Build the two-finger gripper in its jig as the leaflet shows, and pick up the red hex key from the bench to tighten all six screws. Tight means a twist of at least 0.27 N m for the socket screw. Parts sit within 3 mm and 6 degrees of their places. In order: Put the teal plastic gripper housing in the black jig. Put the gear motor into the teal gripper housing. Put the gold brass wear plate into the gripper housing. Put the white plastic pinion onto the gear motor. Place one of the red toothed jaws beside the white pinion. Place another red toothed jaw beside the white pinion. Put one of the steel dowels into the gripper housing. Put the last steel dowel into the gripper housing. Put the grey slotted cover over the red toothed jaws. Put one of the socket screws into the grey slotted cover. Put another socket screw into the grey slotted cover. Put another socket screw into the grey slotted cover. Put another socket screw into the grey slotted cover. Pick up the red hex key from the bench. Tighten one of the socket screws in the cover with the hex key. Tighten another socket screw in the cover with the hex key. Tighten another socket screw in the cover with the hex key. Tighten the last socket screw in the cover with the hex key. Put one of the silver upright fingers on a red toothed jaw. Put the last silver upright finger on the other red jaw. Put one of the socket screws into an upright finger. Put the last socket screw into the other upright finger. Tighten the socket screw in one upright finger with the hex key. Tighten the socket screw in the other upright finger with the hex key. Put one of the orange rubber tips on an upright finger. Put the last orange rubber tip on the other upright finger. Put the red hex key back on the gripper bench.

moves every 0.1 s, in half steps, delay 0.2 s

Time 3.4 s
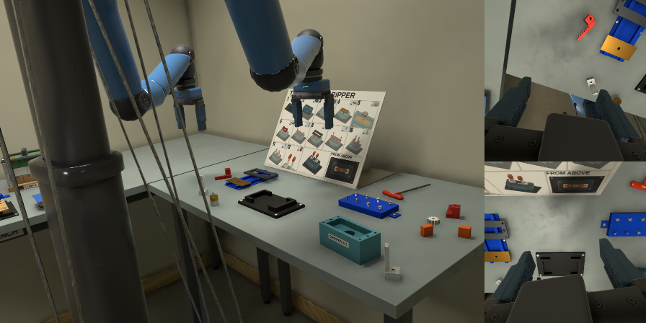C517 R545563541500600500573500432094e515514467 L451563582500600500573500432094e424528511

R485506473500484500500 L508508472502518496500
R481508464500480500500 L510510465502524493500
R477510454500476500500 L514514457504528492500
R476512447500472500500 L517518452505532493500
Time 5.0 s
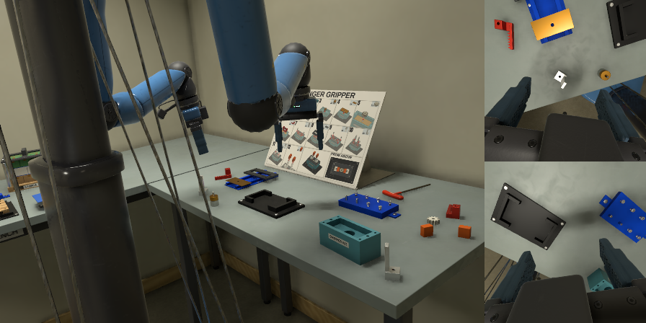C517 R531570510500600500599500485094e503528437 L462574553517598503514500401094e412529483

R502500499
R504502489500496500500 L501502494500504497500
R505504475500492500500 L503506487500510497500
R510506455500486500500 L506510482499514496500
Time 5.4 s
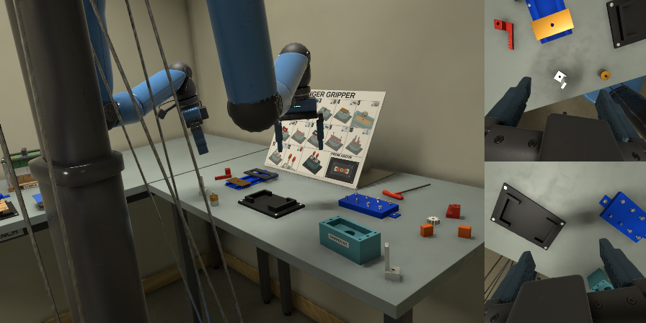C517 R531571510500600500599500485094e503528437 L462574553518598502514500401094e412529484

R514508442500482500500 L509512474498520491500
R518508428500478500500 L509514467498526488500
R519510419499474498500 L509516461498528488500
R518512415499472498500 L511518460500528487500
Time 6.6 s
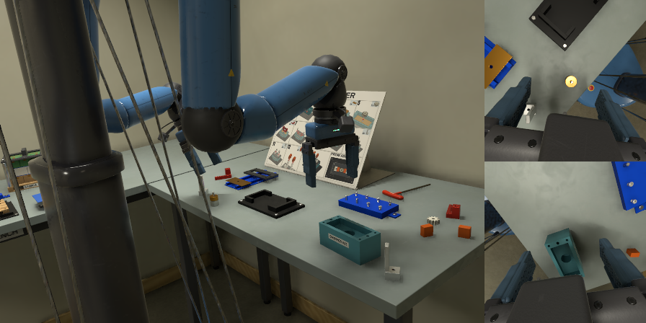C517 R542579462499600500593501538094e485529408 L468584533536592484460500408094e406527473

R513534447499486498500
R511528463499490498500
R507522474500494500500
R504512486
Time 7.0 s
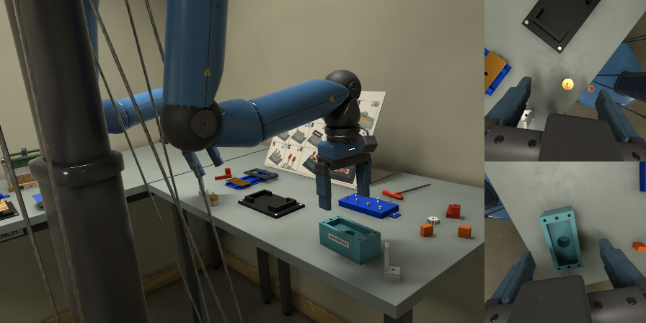C517 R545586448500600500587500549094e477527407 L468585531536592482457500410094e406527473

hold
R500498500499500498500
hold
R500500500500500500497
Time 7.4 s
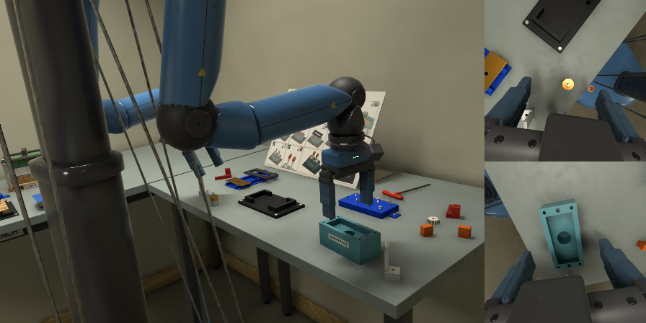C517 R546588446500600500586500551094e476527408 L468585531536592482457500410094e406527473

R500506500
R500514500500500500491
R500520500
R499528498500502500492
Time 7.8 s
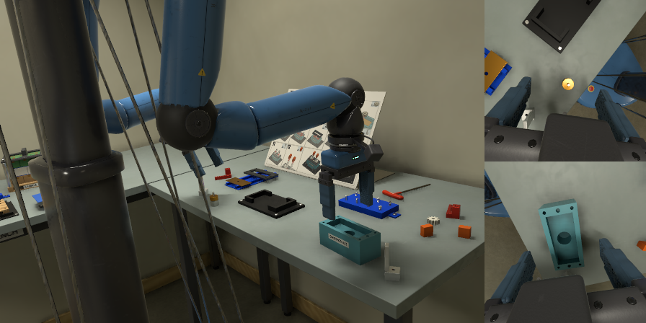C517 R546589446500600500586500551091e476527408 L468585531536592482457500410094e406527473

R500536497
R500540497500500500497
R500536500
R500530500
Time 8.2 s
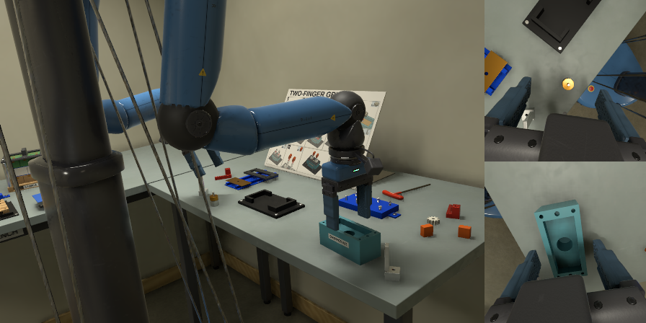C517 R546596446500600500586500551074e476527408 L468585531536592482457500410094e406527473

R500522500
R500514500
R497508500
R500502500500500500503
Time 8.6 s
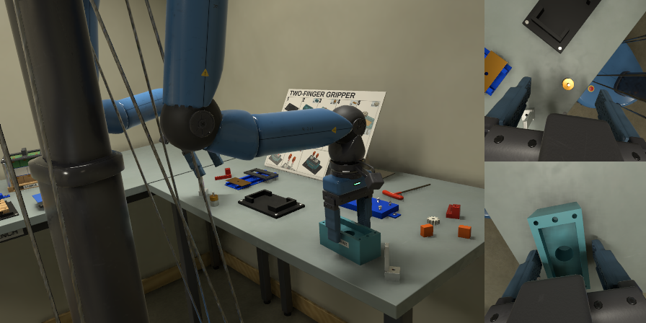C517 R546602446500600500586500551074e477527409 L468585531536592482457500410094e406527473

hold
hold
hold
R500500500500500500503
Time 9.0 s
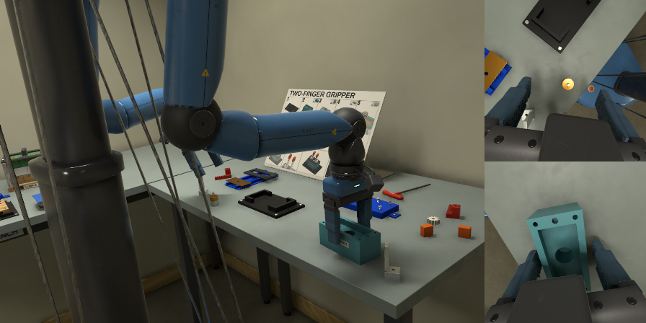C517 R546603446500600500586500551074e477527409 L468585531536592482457500410094e406527473

R500500500500500500495
hold
hold
R500498500500500500478
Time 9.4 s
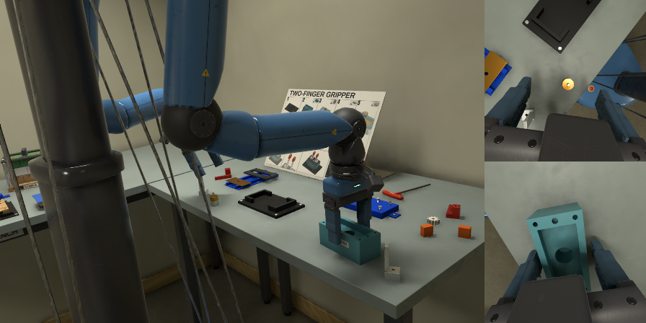C517 R546603446500600500586501551072e477527409 L468585531536592482457500410094e406527473

hold
R500500500
hold
hold
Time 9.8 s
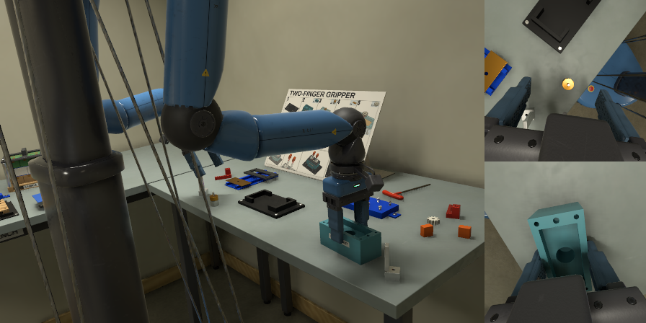C517 R546603446500600500586501551058e477527409 L468585531536592482457500410094e406527473

R500500500500500500490
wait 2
R497488500
R497474503
R496464508
R492458515
R482460531
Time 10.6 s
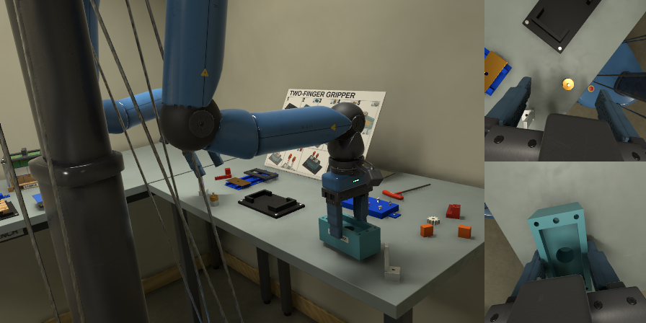C517 R545598446500600499586500551058e476527408 L468585531536592482457500410094e406527473

R474468547500498500500
R470480561500496500500
R468490571
R463496575501496502500
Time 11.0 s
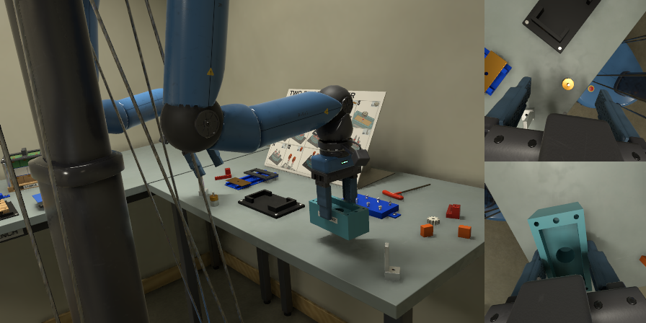C517 R541592454500600499586500552058e478527406 L468585531536592482457500410094e406527473

R461496575
R461496575501496502500
R461496575500496500500
R461496575500496500500
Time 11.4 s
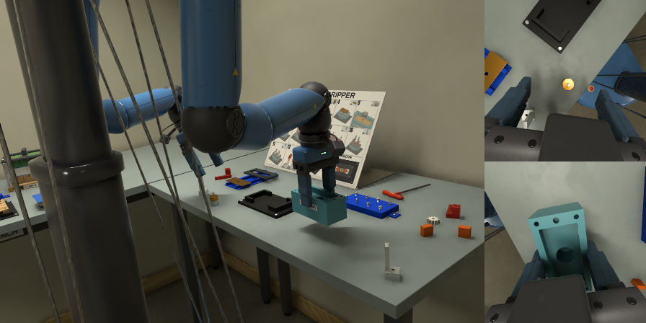C517 R533591470500600499584500554058e486528405 L468585531536592482457500410094e406527473

R461498575501496502500
R462496576501496502500
R462496579501496502500
R462496579
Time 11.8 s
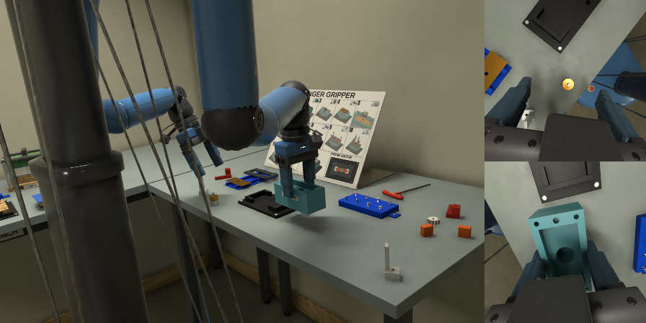C517 R524591487500600499583501556058e493530412 L468585531536592482457500410094e406527473

R462496576500496500500
R462498570
R466500565501496502500
R471506556
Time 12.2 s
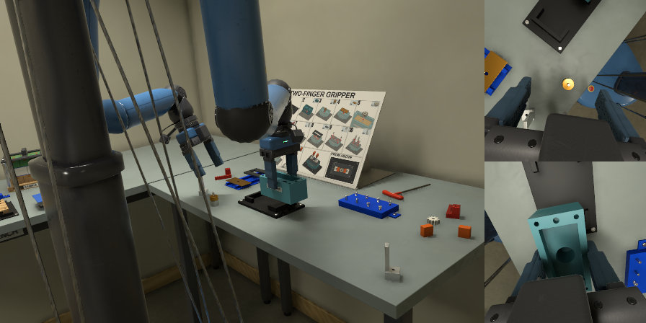C517 R515591506500600498581501559058e498530428 L468585531536592482457500410094e406527473

R477512545
R484516531
R487516522
R490512513
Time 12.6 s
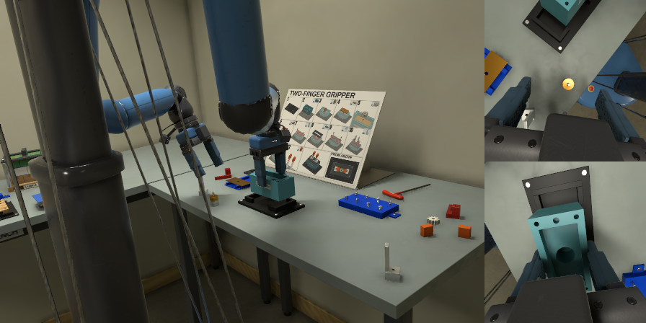C517 R509594516499600499580501560058e499528437 L468585532536592482457500410094e406527473

R495508509
hold
hold
hold
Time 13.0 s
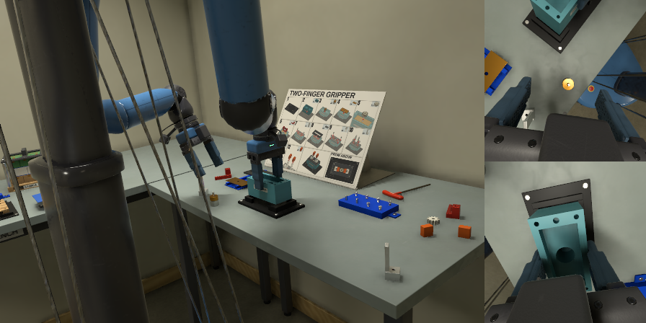C517 R508596518499600499580501560058e499528439 L468585531536592482457500410094e406527473

R499500498
R499502498502500499500
hold
R498500501
R498500501
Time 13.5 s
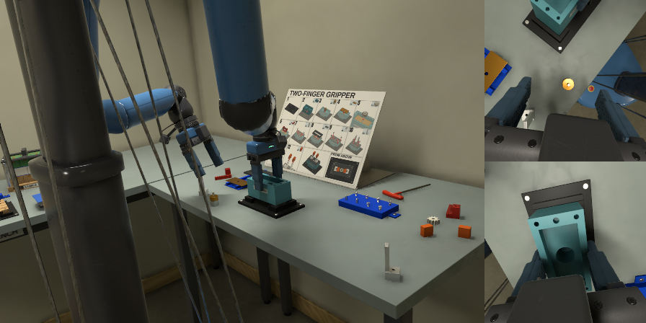C517 R508597518500600500580500560058e499528439 L468585531536592482457500410094e406527473

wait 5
R502498499
hold
hold
R499500498
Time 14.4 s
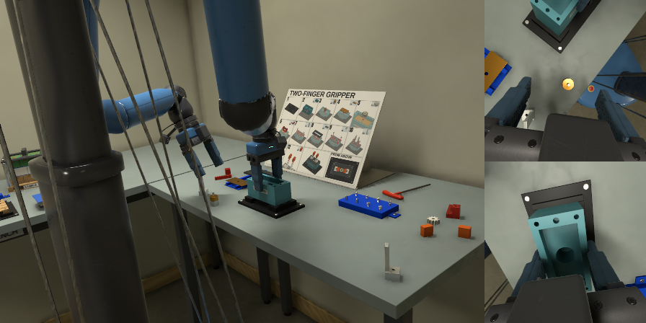C517 R508597518500600500580500560058e499528439 L468585531536592482457500410094e406527473

hold
R500502500
hold
R500500500
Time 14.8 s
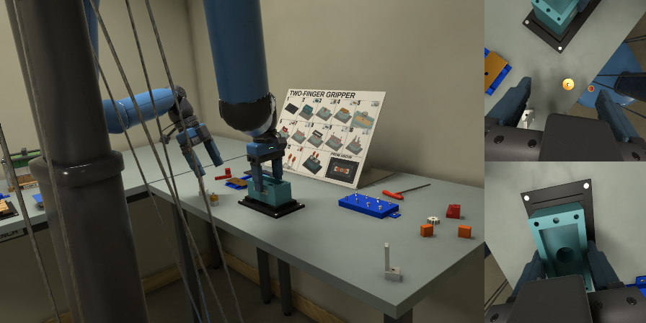C517 R508598518500600500580500560058e499528439 L468585531536592482457500410094e406527473

hold
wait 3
R498500501
hold
R500502500
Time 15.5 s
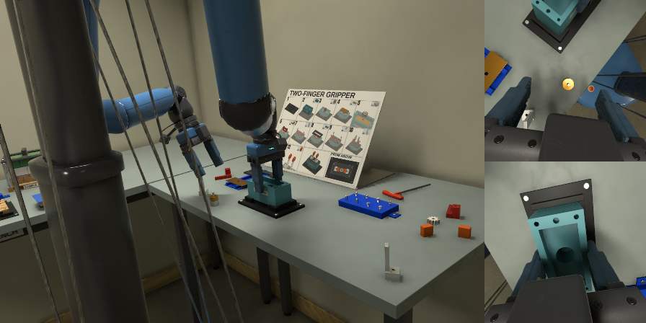C517 R508598518500600500580500560058e499528439 L468585531536592482457500410094e406527473

R500504500
R500504500
R499504498
R499504498
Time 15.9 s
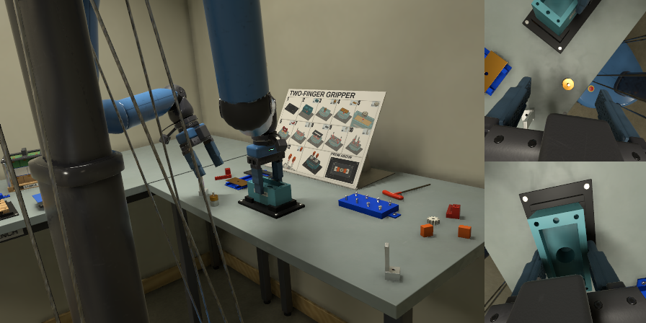C517 R508599518500600500580500560058e499528440 L468585531536592482457500410094e406527473

R500502500
R500502500
hold
R500500500
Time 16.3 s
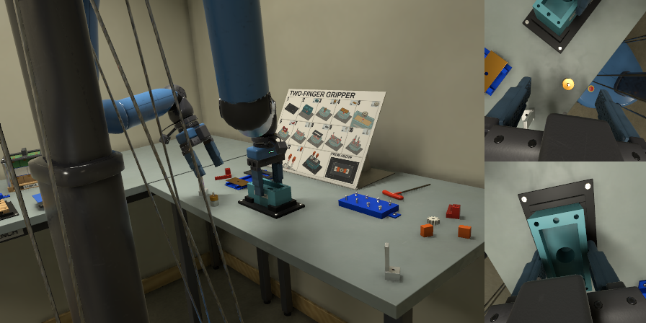C517 R508601518500600500580500560058e499528440 L468585531536592482457500410094e406527473

hold
hold
R500502500500500500518
hold
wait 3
